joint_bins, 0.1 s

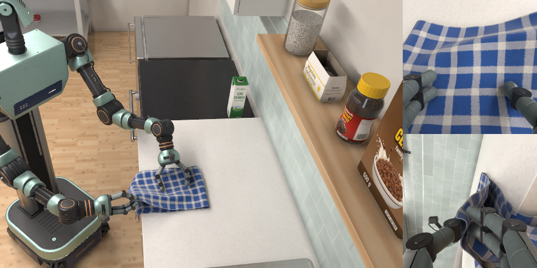R joints 26 0 74 80 -56 89, 689 -47 978, 58 81 -6, 17 -19 -97, 0, tips 0 -8 146, 12 4 147, -12 4 148. L joints 36 -1 75 22 -72 52, 731 140 930, 60 -38 -70, -60 -80 -9, 84, tips 0 51 146, 12 -50 147, -12 -50 147. Torso joints 700. Camera 1348 -702 2194, -38 62 -68, 80 59 9

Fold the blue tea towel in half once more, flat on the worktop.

127 127 132 125 128 135 0 128 128 128 128 128 128 128 128 128 128 128 128 128 128 128 170 128 128 128 128 128 128 128 128 128 128
